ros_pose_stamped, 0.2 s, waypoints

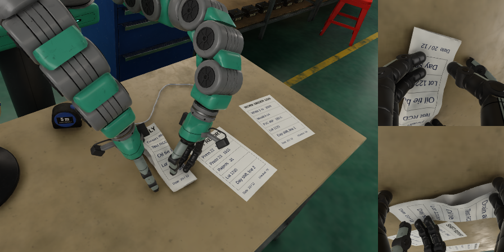R 783 -56 20, 13 36 -92, -90 43 4, 126, tips 0 -73 146, 12 72 147, -12 72 147. L 856 -16 35, 2 -40 -92, 7 -91 40, 26, tips 0 16 146, 12 -27 150, -12 -28 150. Camera 1099 -373 602, -39 60 -70, 74 66 14
right_pose: {position: {x: 0.7828, y: -0.0564, z: 0.0198}, orientation: {x: -0.522, y: 0.830, z: 0.120, w: 0.153}}
right_gripper: {position: 0.1261}
right_thumb: {thumb_x: 0.0000, thumb_y: -0.0727, thumb_z: 0.1457}
right_index: {index_x: 0.0115, index_y: 0.0719, index_z: 0.1465}
right_middle: {middle_x: -0.0115, middle_y: 0.0716, middle_z: 0.1468}
left_pose: {position: {x: 0.8564, y: -0.0156, z: 0.0347}, orientation: {x: 0.978, y: 0.039, z: 0.004, w: 0.204}}
left_gripper: {position: 0.0264}
left_thumb: {thumb_x: 0.0000, thumb_y: 0.0162, thumb_z: 0.1456}
left_index: {index_x: 0.0115, index_y: -0.0271, index_z: 0.1497}
left_middle: {middle_x: -0.0115, middle_y: -0.0275, middle_z: 0.1498}

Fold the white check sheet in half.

right_pose: {position: {x: 0.7828, y: -0.0565, z: 0.0197}, orientation: {x: -0.522, y: 0.830, z: 0.120, w: 0.153}}
right_thumb: {thumb_x: 0.0000, thumb_y: -0.0727, thumb_z: 0.1458}
right_middle: {middle_x: -0.0115, middle_y: 0.0715, middle_z: 0.1469}
left_pose: {position: {x: 0.8506, y: -0.0109, z: 0.0412}, orientation: {x: 0.977, y: 0.011, z: -0.002, w: 0.211}}
left_gripper: {position: 0.0178}
left_thumb: {thumb_x: 0.0000, thumb_y: 0.0163, thumb_z: 0.1456}
left_index: {index_x: 0.0115, index_y: -0.0180, index_z: 0.1472}
left_middle: {middle_x: -0.0115, middle_y: -0.0167, middle_z: 0.1472}
